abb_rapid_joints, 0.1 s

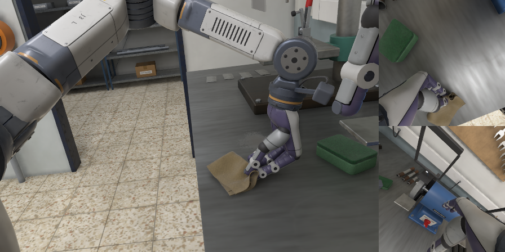R joints 118 16 -79 92 -99 99 -105, 521 16 274, 0 0 -100, 100 0 0, 96, tips 15 -12 123, 21 106 124, 4 106 125, -13 107 122, -28 104 102. L joints -52 135 34 92 126 -76 32, 461 313 19, -77 -11 -63, -62 -8 78, 0, tips 15 -38 125, 22 -50 126, 4 -50 126, -13 -47 122, -28 -48 109. Torso joints 592. Camera 356 -173 355, -1 91 -42, 99 -4 -11
T_ROB_R: MoveAbsJ [117.7,15.9,-78.8,92.2,-98.7,98.9,-105.2], vmax, fine, tool0;
T_ROB_R: g_MoveTo 96.0;
T_ROB_R: Set_thumb [14.9,-12.0,123.1];
T_ROB_R: Set_index [21.1,105.6,124.2];
T_ROB_R: Set_middle [3.9,106.3,125.3];
T_ROB_R: Set_ring [-12.6,106.7,121.6];
T_ROB_R: Set_little [-28.1,104.4,102.2];
T_ROB_L: MoveAbsJ [-52.0,134.5,33.8,92.0,125.8,-76.4,32.4], vmax, fine, tool0;
T_ROB_L: g_MoveTo 0.0;
T_ROB_L: Set_thumb [14.5,-37.8,125.3];
T_ROB_L: Set_index [21.8,-50.1,125.6];
T_ROB_L: Set_middle [4.3,-49.6,125.7];
T_ROB_L: Set_ring [-12.7,-47.1,121.8];
T_ROB_L: Set_little [-27.8,-48.5,109.3];
Set_torso [592.0];

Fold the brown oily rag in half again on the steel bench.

T_ROB_L: MoveAbsJ [-53.6,135.8,34.5,88.8,126.6,-77.0,30.9], vmax, fine, tool0;
T_ROB_L: Set_thumb [15.6,-49.6,121.7];
T_ROB_L: Set_index [20.6,-42.4,122.7];
T_ROB_L: Set_middle [4.5,-46.8,124.2];
T_ROB_L: Set_ring [-12.7,-47.9,121.7];
T_ROB_L: Set_little [-27.7,-49.2,109.3];
